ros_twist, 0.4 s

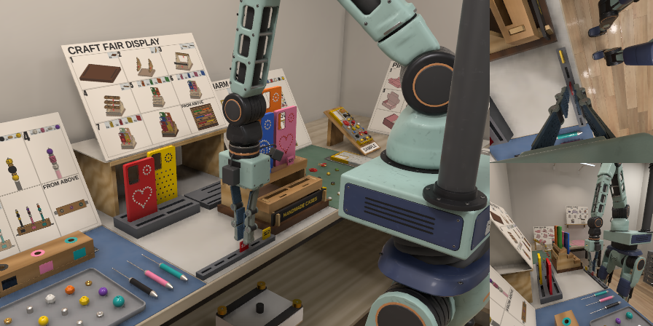R 351 130 54, 1 0 -100, -100 0 -1, 14. Base. Camera -320 854 575, 64 -69 -34, -73 -68 0

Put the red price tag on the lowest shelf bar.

twist: {linear: {x: 0.002, y: 0.001, z: -0.035}, angular: {x: 0.00, y: 0.00, z: 0.00}}
gripper: {position: 0.014}
cmd_vel: {linear: {x: 0.000, y: 0.000}, angular: {z: 0.000}}
